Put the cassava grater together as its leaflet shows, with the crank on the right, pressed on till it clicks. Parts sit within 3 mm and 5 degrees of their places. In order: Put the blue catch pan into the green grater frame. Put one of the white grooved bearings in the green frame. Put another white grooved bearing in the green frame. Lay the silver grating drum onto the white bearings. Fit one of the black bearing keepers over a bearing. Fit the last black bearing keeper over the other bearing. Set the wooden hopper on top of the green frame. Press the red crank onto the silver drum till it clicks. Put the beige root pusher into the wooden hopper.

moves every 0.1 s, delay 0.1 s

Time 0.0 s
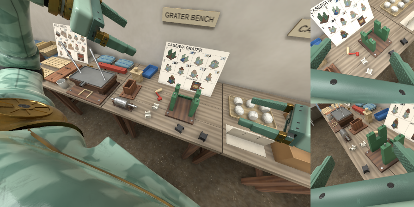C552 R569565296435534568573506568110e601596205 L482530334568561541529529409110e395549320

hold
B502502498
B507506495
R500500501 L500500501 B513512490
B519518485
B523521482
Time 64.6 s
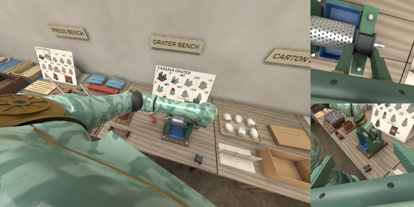C552 R604577254435534568573505568110e606568153 L551638320507595530596501472032e477585321

L500505500
hold
hold
hold
L500500500500500500500
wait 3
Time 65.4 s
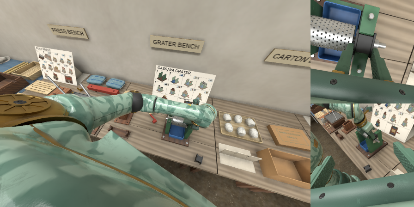C552 R604577254435534568573505568110e606568153 L551639320508595530596501472032e477586320

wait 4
L500500500500500500530
hold
hold
hold
L499497500
L499489499
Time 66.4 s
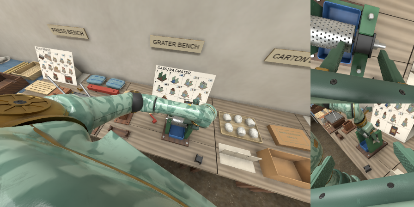C552 R604577254435534568573505568110e606568153 L551639320508595530596501472062e477586320

L501481496499501500500
L506477486499502500500
L510477474500504500500
L511484461501505500500
L511493452500505500500
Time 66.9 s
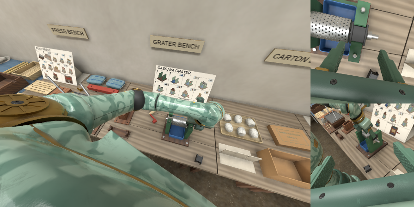C552 R604577254435534568573505568110e606568153 L554630314509595529595501469062e480583321

L510503450500505500500
L509513451500505500500
L508523455500506500500
L507532461500506500500
L506539469500505500500
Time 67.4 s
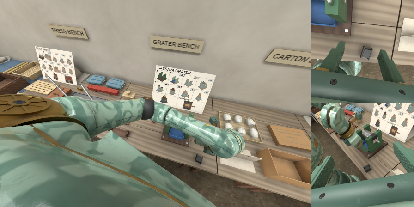C552 R604577254435534568573505568110e606568153 L559634289512595529591501459062e490587310

L505541476500505500500
L504536484500505499500
L502527491499504499500
L501514496
L500504500
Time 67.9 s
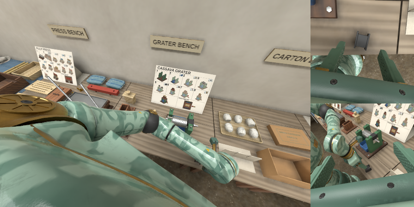C552 R604577254435534568573505568110e606568153 L562653277514595528588501452062e493593300

hold
hold
L499510501
L499520502
L500526501
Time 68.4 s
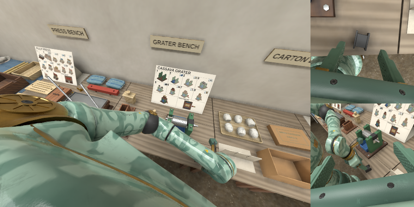C552 R604577254435534568573505568110e606568153 L562656277514595527587501451062e492593300

L500527500
L499523500
L499517500
L500509500
hold
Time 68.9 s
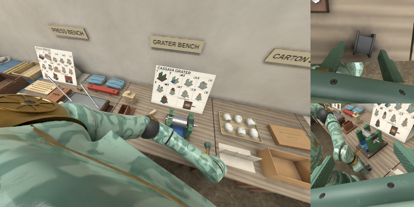C552 R604577254435534568573505568110e606568153 L561669278514595527587501451062e493596295

hold
L500499500501500500500
hold
hold
L499500500500500500460
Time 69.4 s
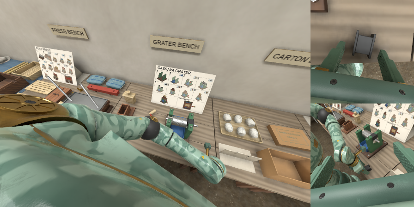C552 R604577254435534568573505568110e606568153 L562669278514595528587501451062e493596295

L499500500500500500460
L499499500500500500460
L500499500500500500490
L500498500500500500490
L497488501500500499490
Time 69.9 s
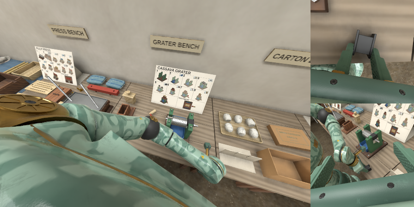C552 R604577254435534568573505568110e606568153 L562669278514595528587501451032e493596295

L492475503499499499500
L484464508499497499500
L476459513499496499500
L471457517500496499500
L470457520500496499500
